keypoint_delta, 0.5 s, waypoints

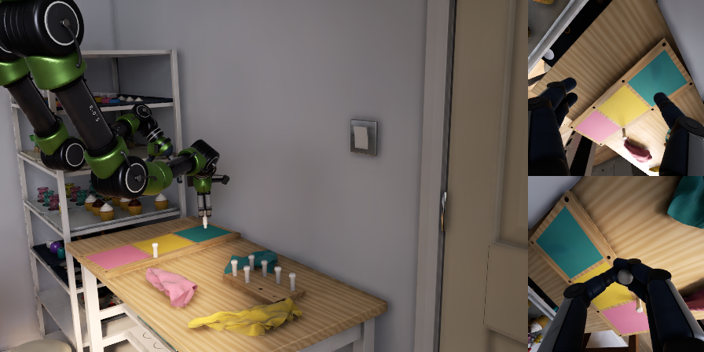R -204 468 1610, -2 98 19, 22 18 -96, 0, tips 0 0 142, 12 5 144, -12 4 144. L -376 399 1830, 0 100 0, 99 0 -14, 109, tips 0 64 146, 12 -62 147, -12 -63 147. Base. Camera 1383, -1 21 98, 100 3 0

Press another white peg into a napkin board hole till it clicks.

R468540549501497508500498508t500509496i500492496m500493497 L500500500t500500500i500500500m500500500
